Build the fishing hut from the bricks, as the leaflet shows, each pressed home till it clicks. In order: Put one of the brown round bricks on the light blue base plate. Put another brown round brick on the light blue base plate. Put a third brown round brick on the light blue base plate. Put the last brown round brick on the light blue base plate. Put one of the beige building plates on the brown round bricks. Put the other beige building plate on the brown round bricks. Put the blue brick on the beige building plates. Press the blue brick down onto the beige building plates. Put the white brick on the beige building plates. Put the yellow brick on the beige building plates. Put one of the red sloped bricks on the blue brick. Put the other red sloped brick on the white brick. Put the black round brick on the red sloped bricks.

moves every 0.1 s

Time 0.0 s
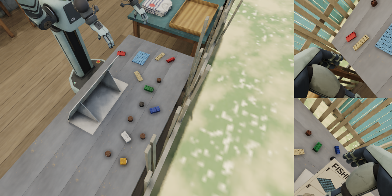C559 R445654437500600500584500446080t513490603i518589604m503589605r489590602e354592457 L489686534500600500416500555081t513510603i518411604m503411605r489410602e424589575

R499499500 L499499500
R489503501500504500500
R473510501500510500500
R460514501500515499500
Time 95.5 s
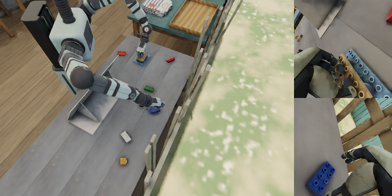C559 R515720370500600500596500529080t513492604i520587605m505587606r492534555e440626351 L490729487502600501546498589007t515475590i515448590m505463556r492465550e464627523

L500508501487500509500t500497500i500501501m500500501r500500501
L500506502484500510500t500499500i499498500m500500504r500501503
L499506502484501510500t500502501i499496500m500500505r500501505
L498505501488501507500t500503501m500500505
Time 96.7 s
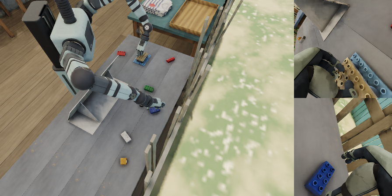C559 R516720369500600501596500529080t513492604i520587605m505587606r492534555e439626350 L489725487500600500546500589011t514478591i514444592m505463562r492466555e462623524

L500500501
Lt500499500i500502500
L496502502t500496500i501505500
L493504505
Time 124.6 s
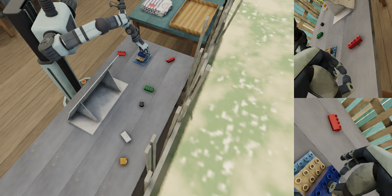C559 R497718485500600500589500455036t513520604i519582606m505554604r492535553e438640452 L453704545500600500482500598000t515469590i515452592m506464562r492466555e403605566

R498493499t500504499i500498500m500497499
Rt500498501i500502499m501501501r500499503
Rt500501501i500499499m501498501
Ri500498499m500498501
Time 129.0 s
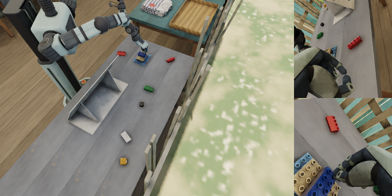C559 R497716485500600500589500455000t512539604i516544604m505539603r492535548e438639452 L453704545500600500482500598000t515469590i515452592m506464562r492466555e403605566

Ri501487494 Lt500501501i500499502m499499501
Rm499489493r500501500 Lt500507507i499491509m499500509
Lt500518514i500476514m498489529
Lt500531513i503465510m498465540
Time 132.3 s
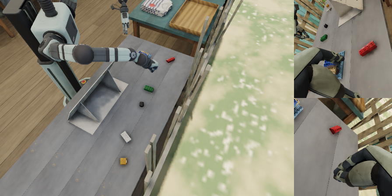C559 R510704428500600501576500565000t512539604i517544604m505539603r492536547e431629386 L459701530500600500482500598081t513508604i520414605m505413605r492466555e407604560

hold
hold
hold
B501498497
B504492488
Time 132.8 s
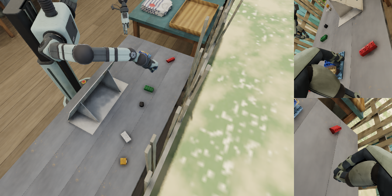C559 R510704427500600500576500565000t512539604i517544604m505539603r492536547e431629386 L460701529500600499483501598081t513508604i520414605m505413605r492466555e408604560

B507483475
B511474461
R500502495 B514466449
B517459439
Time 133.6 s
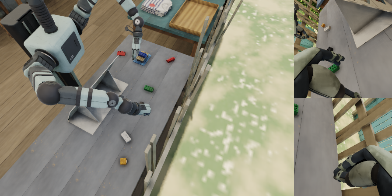C559 R497704343500600500593500536000t512539604i517544604m505539603r492536547e411629334 L483701456500600499516500599081t513508604i520414605m505413605r492466555e442604507

B520449423
B518451428
B516456436
B514463445
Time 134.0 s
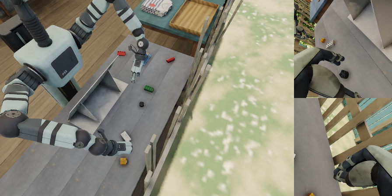C559 R475704297500600501599499516000t512539604i517544604m505539603r492536547e388629305 L485701410500600500536500593081t513508604i520414605m505413605r492466555e456604467

B512471455
B509478467
B506488482
hold
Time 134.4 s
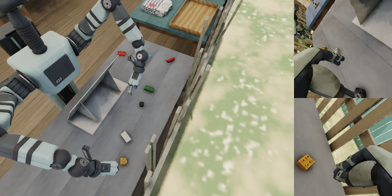C559 R464704279501600501600499508000t512539604i517544604m505539603r492536547e376629292 L483701392500600500543500590081t513508604i520414605m505413605r492466555e459604448

hold
hold
hold
hold
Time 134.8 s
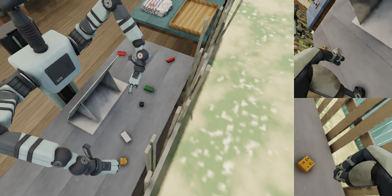C559 R465704281500600500600500508000t512539604i517544604m505539603r492536547e376629292 L483701393500600499543501590081t513508604i520414605m505413605r492466555e459604448

hold
hold
hold
L497504486500492500500
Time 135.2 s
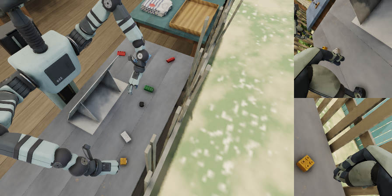C559 R465704280500600500600500508000t512539604i517544604m505539603r492536547e376629292 L483701392500600500542500591081t513508604i520414605m505413605r492466555e459604448

L494509468500484500500
L492512453501478500500
L491512446500475500500
L489512445500473500500
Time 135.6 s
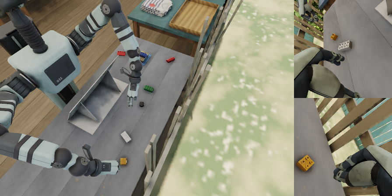C559 R465704280500600500600500508000t512539604i517544604m505539603r492536547e376629292 L481706373499600500511500599081t513508604i520414605m505413605r492466555e460605437

L489512445499472499500
L490512445499472499500
L491513444500472499500
L491514442500473500500
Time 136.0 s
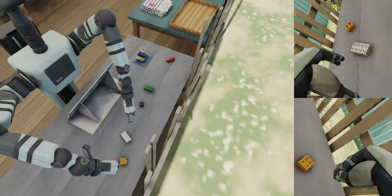C559 R465704280500600500600500508000t512539604i517544604m505539603r492536547e376629292 L477712350500600501472499596081t513508604i520414605m505413605r492466555e456608418

L491514442499473499500
L492512448499475499500
L492511457499479499500e486525463
L494512471499485500500e497526476
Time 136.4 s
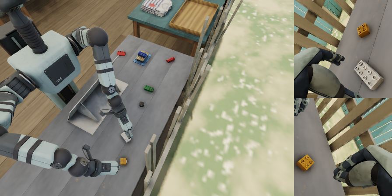C559 R465704280500600501600500508000t512539604i517544604m505539603r492536547e376629292 L473718329500600500443500582081t513508604i520414605m505413605r492466555e448617399

R500499502 L497513483500490500500e504524486
L500508493500495499500e504516493
hold
hold
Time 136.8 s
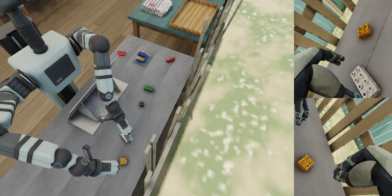C559 R465704280500600500600500508000t512539604i517544604m505539603r492536547e376629292 L473721326500600500437500578081t513508604i520414605m505413605r492466555e449623395

hold
L500511501
L500523501t500498500i500501500m500501500e508520494
L499525501t500496500i500504500m500505500e508522494
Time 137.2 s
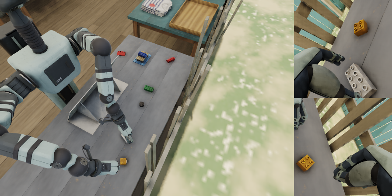C559 R465704280500600501600500508000t512539604i517544604m505539603r492536547e376629292 L473727326500600500437500578080t513507604i520415605m505413605r492466555e450626394

L500519502t500493502i500503501m500504500
L499512502t500499500i501500500m500501500
L499505502t500497500i500503500m500502500
L499502502500499500500t500499499i500502499m500505500
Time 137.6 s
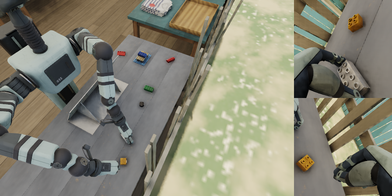C559 R465704280500600500600500508000t512539604i517544604m505539603r492536547e376629292 L473731326500600500437500578072t513502606i520420607m505417605r492466555e451631392

Li500499499m500505500
Lt499499499i500496498m500505500
Lt499497500i500496498m500505500
Lt500495500i500497498m500505500
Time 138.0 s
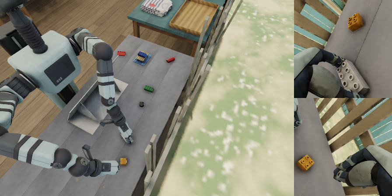C559 R465704280500600500600500508000t512539604i517544604m505539603r492536547e376629292 L473732326500600500437500577065t512500605i519421607m505423605r492466555e451631392

Lt500495500i501492498m500505500
L500499502t500496500m500505500
Lt500490501i500498500r500500499
Lt501478499i499509502m500511498r500500498
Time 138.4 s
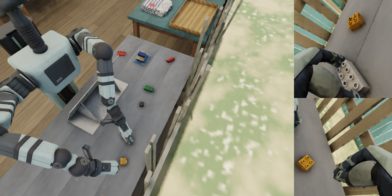C559 R465704280500600500600500508000t512539604i517544604m505539603r492536547e376629292 L473732326500600500437500577064t513497605i520416606m505425606r492466555e451631392

Lt502467496i499516503m500516497r500500497
R500501503t505527484 L499498501t501470496m500518497
R505511512t503515492i501494497m500499498r500499501 L499490501t501471495i500511501m500521496r500500498
R511522522t501489500i502513501m501516502r500499504 L500482504r500500498
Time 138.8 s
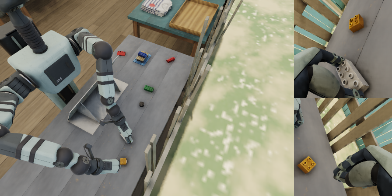C559 R466707283500600501600500508000t512540603i518544605m505541603r492536548e377630293 L473729326500600500437500577058t513494605i520422607m505424605r492466552e451630393

R515529527t501473502i502523501m501525502r500497506 L505475517499499500500r500500498
R516529526t500470502i501521501m500527502r500498506 L510473532499498500500t500470495i499508501r500500498
R512525520t500475501i501517500m500519500r500499505 L516479548500497500500
R507519512 L520488558501496501500r500500498
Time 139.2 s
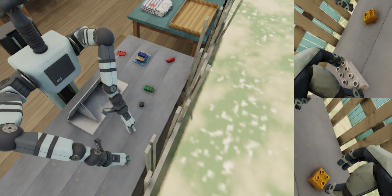C559 R472719292500600500600500508044t513511605i520568606m505568605r492534555e385635294 L478720341500600500434500575058t513494605i519422607m505424605r492466550e454619402

R503511506500501500500t500495499 L522493562500496501500
L521494562500496500500
L520495562500496500500r500499499
R499499501 L519496561500496500500
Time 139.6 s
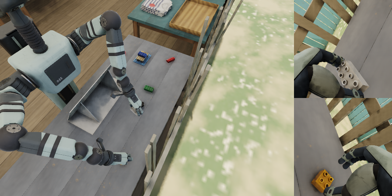C559 R472721292500600501600500508049t513509604i520570605m505570605r492534555e386637295 L487718366500600500430500571058t513494605i519422607m505424605r492466548e461612421

L519497562500496500500
L519497564500496500500e511497556
L517496565500496500500t500470495i500509501r500499499e507499560
L516495565501496500500e501499560
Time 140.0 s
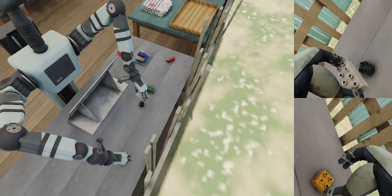C559 R472721293500600501600500508049t513509604i520570605m505570605r492534555e387637295 L494717392500600499426501567058t513494605i519422607m505424605r492465548e464610444

L514495565501495500500e495500559
L513496565500495500500e489502559
L512497565500496500500
L511497566500496500500
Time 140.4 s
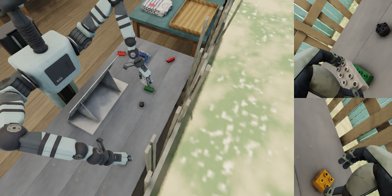C559 R472721293500600501600500508049t513509604i520570605m505570605r492534555e387637295 L500715419500600499422500562058t513494605i519423607m505424605r492465547e460610469

L508496565501496500500e478496535
L505496566501495500500e480486511
L502495566501495500500e486481494
L499495567500495500500e492485488
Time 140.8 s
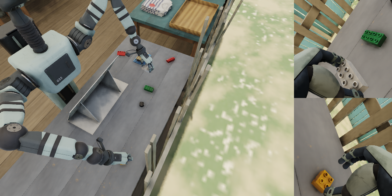C559 R472721293500600501600500508049t513508604i520570605m505570605r492534555e387637295 L502714447500600500418500557058t513494605i519423607m505424605r492465547e451606478

L498495567500495500500e500491486
L498495566500495500500e507499487
L496495566500495500500e513506490
L493496564500496500500e516513495
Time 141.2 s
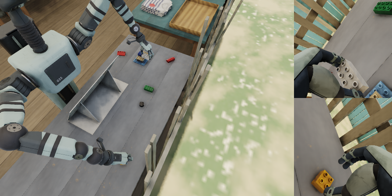C559 R472721293500600501600500508049t513508604i520570605m505570605r492534555e387637295 L501712474500600500414500551058t513494605i519423607m505424605r492465547e453605473

L491498559501496500500e513516505
L491501551501496500500e505515517
L492507537500497500500
L495512523
